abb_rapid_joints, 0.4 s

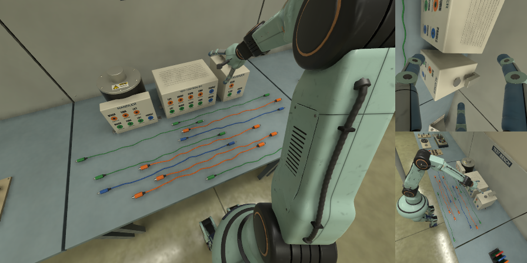R joints 23 17 99 52 22 -51, 613 -189 261, 70 -1 -72, 69 -24 68, 142, tips 0 -82 147, 71 41 147, -71 41 147. Torso joints 280. Base. Head -22 55. Camera 39 183 670, 53 -21 -82, -38 -93 0
MoveAbsJ [23.0,17.3,99.2,52.2,21.8,-50.8], vmax, fine, tool0;
g_MoveTo 142.1;
Set_thumb [0.0,-82.0,146.6];
Set_index [70.8,40.9,146.7];
Set_middle [-70.9,40.9,146.7];
Set_torso [280.0];
Set_base [0.0,0.0,0.0];
Set_head [-22.1,55.1];

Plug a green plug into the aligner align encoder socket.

MoveAbsJ [27.6,26.9,91.7,86.0,-8.8,-39.0], vmax, fine, tool0;
Set_thumb [0.0,-81.8,146.7];
Set_index [70.7,40.7,146.8];
Set_middle [-70.7,40.7,146.8];
Set_base [-0.1,0.0,0.0];
